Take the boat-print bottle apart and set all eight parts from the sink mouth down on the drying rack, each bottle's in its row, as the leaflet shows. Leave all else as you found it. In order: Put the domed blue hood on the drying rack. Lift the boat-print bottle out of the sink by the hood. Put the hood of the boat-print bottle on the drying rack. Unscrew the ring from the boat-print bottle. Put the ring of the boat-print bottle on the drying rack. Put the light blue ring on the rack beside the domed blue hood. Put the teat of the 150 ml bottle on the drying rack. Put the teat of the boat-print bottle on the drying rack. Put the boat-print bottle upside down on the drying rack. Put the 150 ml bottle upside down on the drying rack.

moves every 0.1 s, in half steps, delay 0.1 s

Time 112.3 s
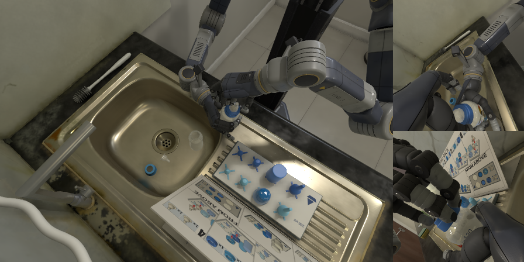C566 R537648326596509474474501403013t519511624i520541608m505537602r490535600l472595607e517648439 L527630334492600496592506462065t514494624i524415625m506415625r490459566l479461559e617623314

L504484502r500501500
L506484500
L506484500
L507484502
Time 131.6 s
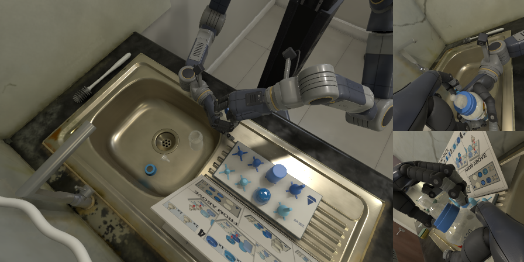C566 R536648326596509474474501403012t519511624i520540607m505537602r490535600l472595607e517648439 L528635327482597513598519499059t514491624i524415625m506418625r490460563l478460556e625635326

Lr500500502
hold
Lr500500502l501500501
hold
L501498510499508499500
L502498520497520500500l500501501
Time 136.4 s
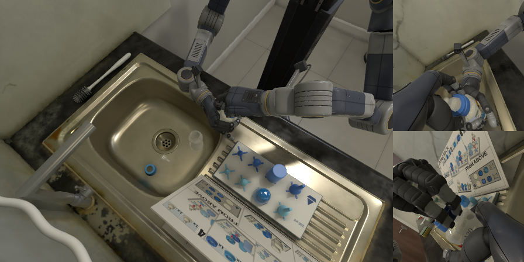C566 R536648326597508477476502403011t520512624i520540608m505536602r490534599l472595607e515647438 L528635330483598514591521464033t506477623i526432625m508426625r490458557l479460552e624631322

hold
hold
L501500489503472497500
L502500487507448493500t524463485i494517494m497523491r500499500
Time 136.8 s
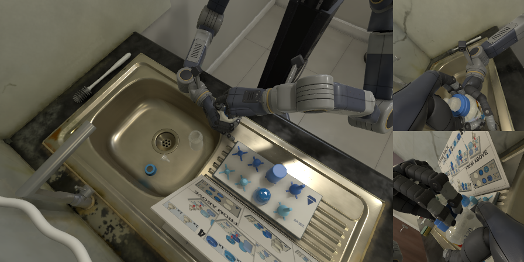C566 R536648326597508478477502403011t520512624i520540608m505536602r490534599l472595607e515647438 L528635330483598513594520472033t506477623i526432625m508426625r490458556l478459551e624632323

L504502489509428489500
L505502490511422488500e496514517
L506500500507448493500t504464486i497522494m501514495e497508508
L504500502503480497500t494466488m502510496
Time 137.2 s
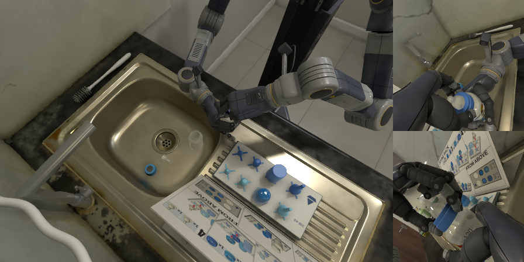C566 R537648326597509477477502403011t520512624i520540608m505536602r490534599l472595607e516648439 L528635328483598513598516510032t530477623i523428625m503433624r490457556l478459551e624636327

Lt490470490i499521494m502508497
Lt487476493i499518495m502506497
L500500503500494497500t487470490i499521494m501509496
L501498507505466493500t487466488i499523494m501512495
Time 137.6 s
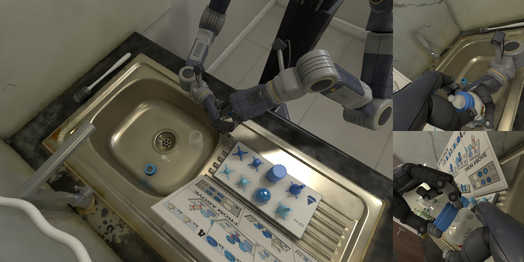C566 R537648326596509474474501403012t520512624i520540608m505537602r490534599l472595607e517648439 L529635328482598513596514526031t533476623i522427625m505433624r490457556l478459551e624636327

L501498513510436491500t489466487
L499498511515422490500t491465487i498522494m501515494
L498498507515418490500t494469489i498520494m501515494
L498500504513416488500t498465487i498521494m500518493
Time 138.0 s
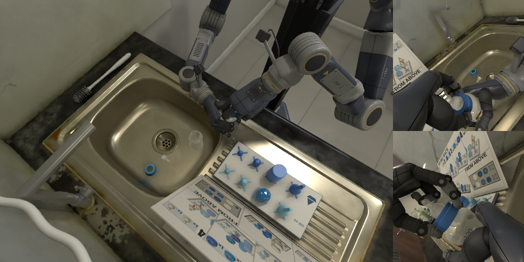C566 R537648327596509474474501403012t520512624i520540608m505536602r490534599l472595607e517648439 L528635329483598513579506562035t519478624i524428625m505428625r490457556l478459551e617637328

L501500501513422488500t500468489i497518495m500517494e423476491
L501498501509450492500t502472491i497515496m500516494
Lt503470490i497516496m500517494
Lt504467488i497517495m500518493
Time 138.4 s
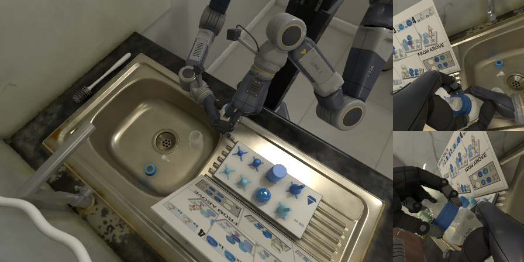C566 R537648326596509474474501403012t520512624i520540608m505536602r490534599l472595607e517648439 L528634330483598513537494593035t514478624i524429625m506428625r490457556l478459551e603633326

L504500502t504464487i497519495m500519493
Rt499504500i500494495m500499497r500497496
Rt500501500i500498498m500499499r500499498
Rt500499500i500501500m500501500r500501500l500501500 Li497519494
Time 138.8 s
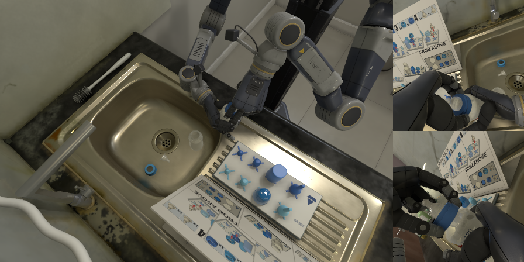C566 R537648326596509474474501403012t520511624i520540608m505537602r490534599l472595607e517648439 L528634330483598513536494593035t515478624i525429625m506428625r490457556l478459551e602633326

Rt500498500i500501501m500502500r500501500l500502499
Rt500497500i500502501m500503501r500502500l500503499
Rt499496500i500502501m500504501r500502500l500505498
Rt498491500i500520511m499527515r498527514l500507497
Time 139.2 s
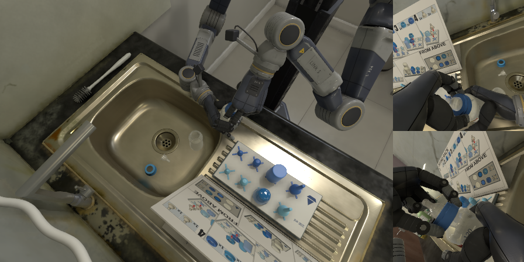C566 R537648327596509474474501403017t521509624i520544609m505539603r490537601l472595607e517648439 L528635330483598513536494593035t514478624i525430625m506428625r490457556l478459551e602633326

Rt496486500i499544515m499550519r498551519l500507496
Rt495480498i500556510m499552516r499556516
Rt495484498i500538503m500538506r499542505l500502499
Rt496490497i501514500r500518500
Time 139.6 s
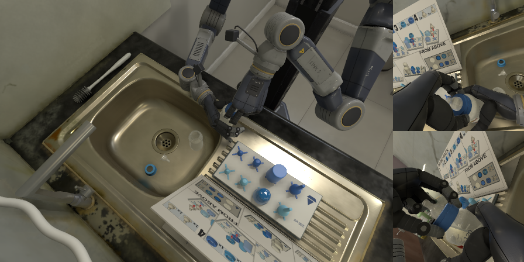C566 R536648327596509474474501404065t518496624i520577624m504577622r488575620l472603603e517648440 L528635330483598513536494593035t515478624i525430625m506428625r490457556l478459551e602633326

Rt500494497i501504499m500509500r500507500 Lt504468489i496517495m500518494
Rt500498498r500504500 Lt505464487i496519494m499519493
Rl500501500
Rt501502500 Lt504464487m500519493
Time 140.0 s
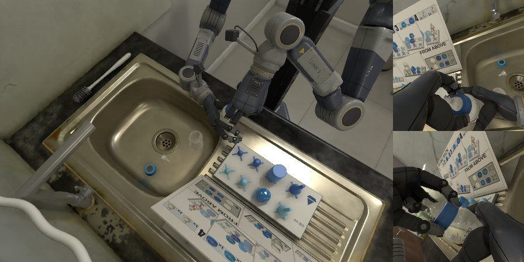C566 R536648327596509474473500404096t514479619i521602625m504605625r488605622l472604602e518648440 L528635329483598512536494593035t515478624i524429625m506428625r490457556l478459551e602633326

Rt501503502
Rt501510505i500499500m500496500r500497500l500497502
Rt501510505i500498500m500494500r500495500l500496502
Rm500494500l500496502
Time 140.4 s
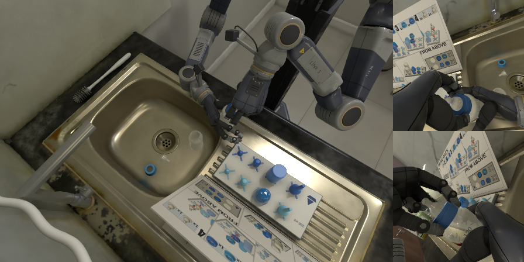C566 R536648327596509473473500404096t514480619i521601626m504606625r487606622l472603603e518648440 L528634329483598512536494593035t516478624i523429625m505428625r490457556l478459551e602633326

Rm500494501r500496500
Rm500496500r500496500
Rr500496500 Lt502464487
Rt501506502i500507498r500496500l500498501
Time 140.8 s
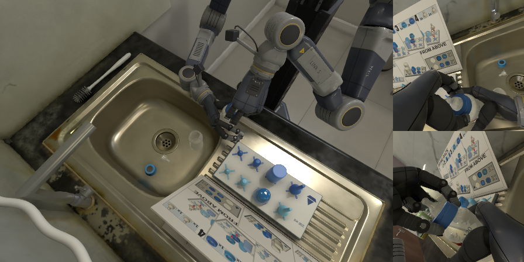C566 R536648327596509473473500404094t514487623i521595627m504598625r488600622l472599605e518648440 L528634329483598512536495593035t516478624i523429625m506428625r490457556l478459551e602633326

Rt501518504i500501500m500497500
Rt501532504i500492501m500493500
Rt502542501i500484502m500490500
Rt502533499
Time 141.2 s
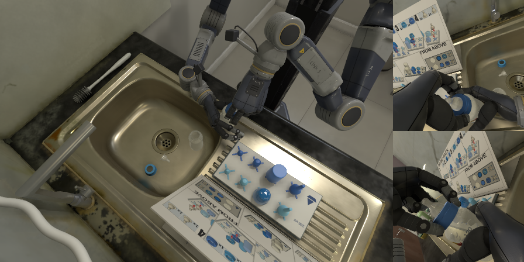C566 R536648327596509474473500404083t515498626i521596627m504594625r488596622l472597606e518648440 L528634329483598512536494593035t515478624i523429625m506428625r490457556l478459551e602633326

Rt501516497i500491499m500494500r500495500l500496502
Rt500498499i500498499m500499500
Rt500486500i500505499m500503500r500496500
Rt499481500i500511499m500505500l500498501
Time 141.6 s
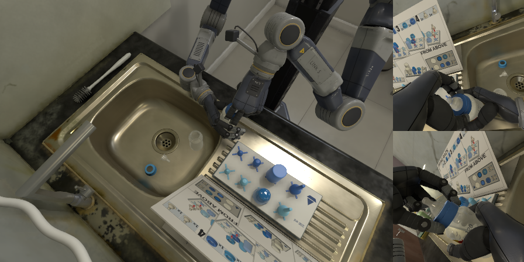C566 R536648327596509473473500404045t515523626i521582628m504585625r488592622l472594608e518648440 L528634329483598512535495593035t515478624i523429625m506428625r490457556l478459551e602633326

Rt500486498i500503498m500498500r500493500l500495501
Rt500489497i500503498m500504500r500502500l500502499
Rt501488498i500506499m500509500r500508500l500507497
Rt501489498 Lt502472491i498515496m500515495
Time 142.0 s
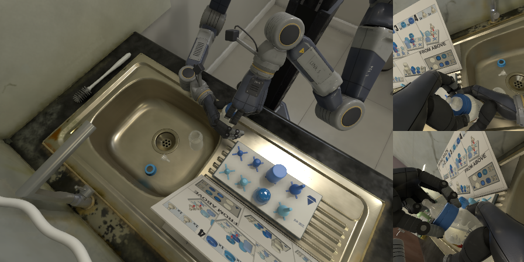C566 R536648327596509473473500404070t515503624i521590626m504587625r488588622l472590609e517648440 L528635330483598513536494593035t515478624i523429625m506428625r490457556l478459551e602633326

Rt500492499m500505500 Lt501475493i498514496m500513496
L503500500499506499500
R500500503501504504500t500499500 L507502499493526495500
R500500503502506509500t500502501 L514506498486544491500
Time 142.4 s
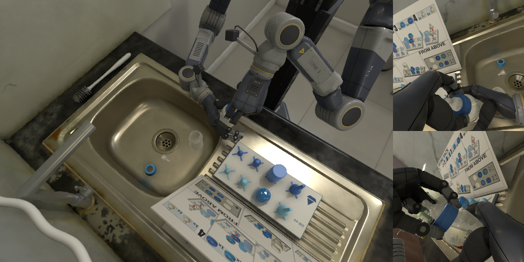C566 R536648327596509474474501403090t515492623i521597626m504596625r488597622l472597606e517648439 L528635330484598513538494592036t514479624i523429625m505428625r490457556l478459551e603633326

R501500504502506509500t500505501 L517508495485552489500
R503502503502506509500t500505501 L517508495485556489500e543496486
R500502503502508509500 L516506497485556489500e543494486
R500502503502506509500 L516506497486556491500t503470491i498515496m501515495e540494488
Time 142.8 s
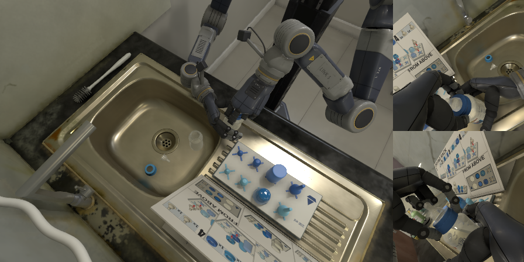C566 R536649327594515470469500405086t515496624i521597626m504596625r488597622l472597606e519649441 L532637328495600506569499573036t514479624i523430625m505428625r490457556l478459551e611633324

R500502503500504506500 L510504499490556495500t503472492i498514497m501514496e542496493
R501502501500502503500 L506502500497558500500e539498495
R501502501500500503500 L504502502500558500500t503468490i498516496m500516495
R501504501 L501502501500558500500t504465488i498518495m499518494
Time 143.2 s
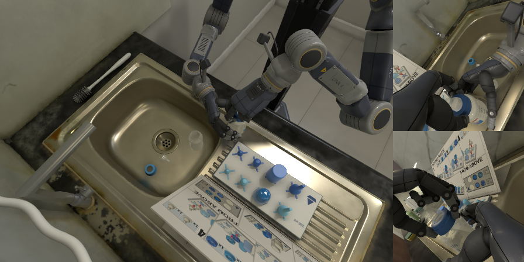C566 R536650327592520466466500406085t515497624i521597626m504596625r488597622l472597606e521649442 L534638328501600500593499537036t514479624i524430625m506428625r490457556l478459551e619632322

R500504503501500501500 L501504501500558500500t505463486i497519494m499519493
R500502503501500501500 L503504500501558501500
R501502504 L503502500501560501500
R503502503500500503500 L501502501500560500500
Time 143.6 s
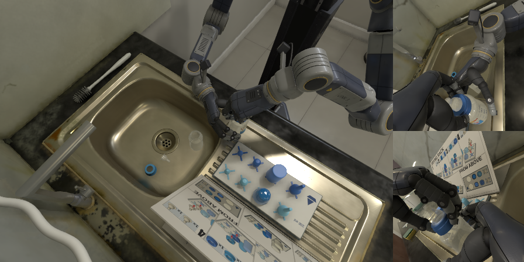C566 R536651327592521467466500406085t515497624i521597626m504596625r488597622l472597606e521649442 L534639327501600500600499494035t514479624i523430625m505428625r490457556l478459551e624630320

R501502501 L503502503500558500500e493476477
R500502503501500501500 L503502503500558500500
R500502503501500501500 L501504501500560500500
R500502503500500503500 L501504501500560500500
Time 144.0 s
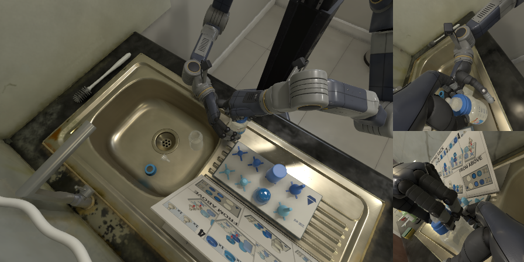C566 R536652327592523467466500406085t515497624i521597626m504596625r488597622l472597606e521649443 L534640327501600500588499452035t515479624i523430625m505428625r490457556l478459551e622626316

R500504503500500503500 L503502503500558500500
R500504503 L503502503500558500500
R500502503501500501500 L503502500500558500500
R500502503 L503502500500558500500e461468483
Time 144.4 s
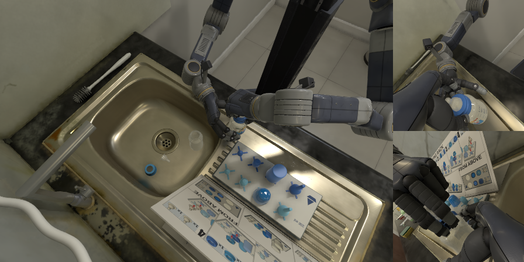C566 R535653327591524467466500406085t515497624i521597626m504596625r488597622l472597606e521649443 L535640327501600500558500418035t515479624i523430625m505428625r490457556l478459551e615621312

R501502501500500503500 L501502501499558501500
R501502501 L503502503499554501500e464464484
L503502503500532500500t503467489i498517495m501516494
Lt502473492i498514496m501514495
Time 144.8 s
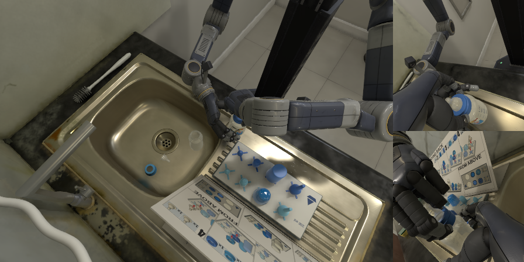C566 R535653327591525467466500406085t515497624i521597626m504596625r488597622l472597606e521649443 L535641327500600500519500402035t515479624i523430625m505428625r490457556l478459551e608614309

Lt502475493i498513496m501513496
L501498501500500500500m500513496
hold
hold
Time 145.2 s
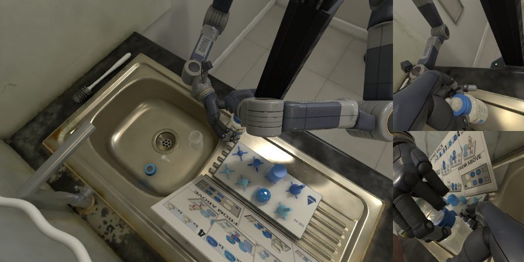C566 R535653327591526467466500406085t515497624i521597626m504596625r488597622l472597606e521650443 L535641327500600500514500401036t514479624i523430625m506428625r490457556l478459551e607613308

Rt500506500i500496500m500495500r500496500l500493503 L501500501
Ri500491500 L501504501
Rt500506500i500496500m500495500r500496500 L501510501
Rt500505500i500496500m500495500r500496500 L501510501
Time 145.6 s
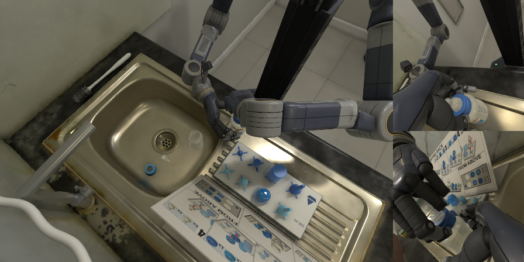C566 R535653327591525467466500406074t515502624i521590626m504592625r488593622l472591609e521650443 L535642327500600500514500401036t514479624i523430625m506428625r490457556l478459551e607613308

R501500504t500506500m500499500r500495500 L503510503
Rt500517500i500492500m500496500 L501510501
Rt500505500i500499500m500498500 L501510501
Rt500496500 L501510501
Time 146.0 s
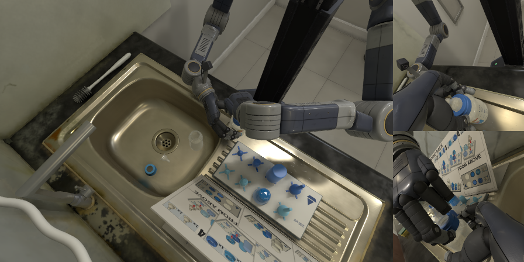C566 R535654327591525467466500406058t515514624i521585626m504588625r488588622l472590609e521650443 L535644327500600500514500401036t514479624i523429625m506428625r490457556l478459551e607614309

Rt500491500 L501498501t502471491i498515496m500514495
Lt503470491
Rt500498500 Lm500515495
hold
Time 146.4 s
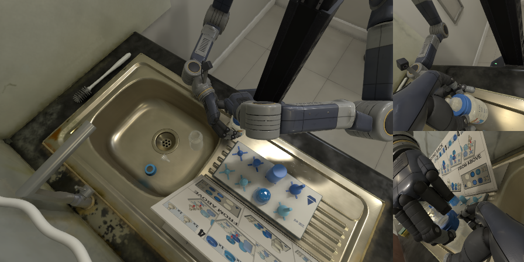C566 R535654327591525467466500406066t515506624i521587626m504587625r488588622l472590609e521650443 L535644327500600500514500401035t514479624i523429625m506428625r490457556l478459551e607614309

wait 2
Rt500505500i500496500m500495500r500495500l500494500 Lt502474493i498513497m500513496
hold
Rt500505500i500496500m500495500r500495500l500495500
Rt500504500i500496500m500495500r500495500l500495500
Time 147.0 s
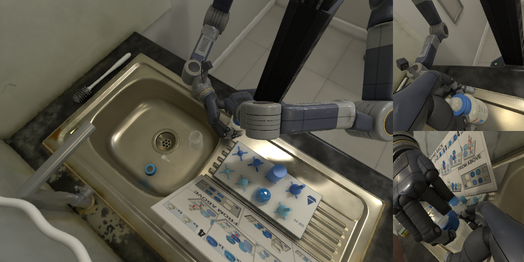C566 R535654327591525467466500406061t515508624i521585626m504585625r488585622l472586609e521650443 L535644327500600500514500401036t514479624i523429625m506428625r490457556l478459551e607614309

Rt500504500i500495500m500495500r500495500l500494500
Rt500504500i500495500m500495500r500500499l500495500
Rt500504500i500495500m500501500r500501500l500495500 Lt502473492
Rt499500500i500499500m500499500r500499500l500497500 Lt502474493
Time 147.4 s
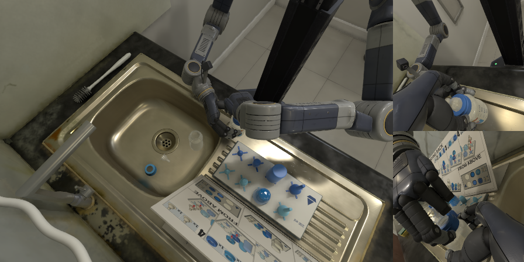C566 R535654327591525467466500406051t515513624i521580626m504580626r488581622l472579609e521650443 L535644327500600500514500401036t514479624i523429625m506428625r490457556l478459551e607614309

Rt500510499i500495499m500496499
Rt501520496i500490498m500492498r500497500
Rt502526495i500486498m500491498r500496499
Rl500498500
Rt502525495i500485498m500490498
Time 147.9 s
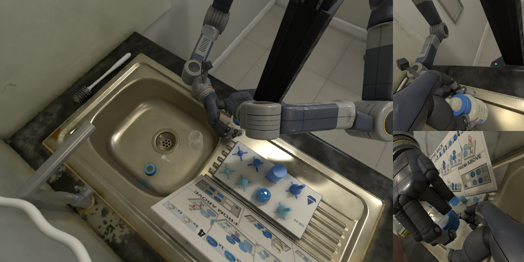C566 R535654327591526467466500406047t515516624i521578625m504579625r488581622l472576609e521650443 L535644327500600500514500401036t514479624i523429625m505428625r490457556l478459551e607614309

Rl501497500
Lt502473492
L501500501500490500500t502472491i499514496m501514495
L501500501500458500500t502473492
L501500501497428500500t502476493i498512497m500512496
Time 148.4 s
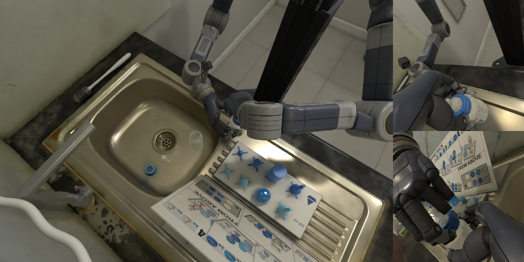C566 R535654327591525467466499406047t516516624i521577625m504578625r488580621l472575609e521650443 L535644327500600500517500401036t514479624i523429625m506428625r490457556l478459551e608615309

L501500501497416500500t503479495i498511498m500511497e561538521
L500500500500414500500t503481496i498510498
L500500500500414500500t503482496i498510498m500510497
L500500503500414500500t502483496i498509498
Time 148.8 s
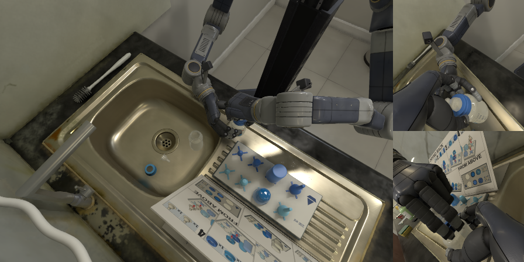C566 R536654327591526467466500406047t516516624i521578625m504578625r488580621l472575609e521649443 L535644327501600500568500427036t514479624i524429625m506427625r490457556l478459551e620623314

Rt500525494l500498500 L500500503499414501500m500509497
L500500503499414501500t502484497e521530530
L500500500500416500500
L500500500500416500500t503484497
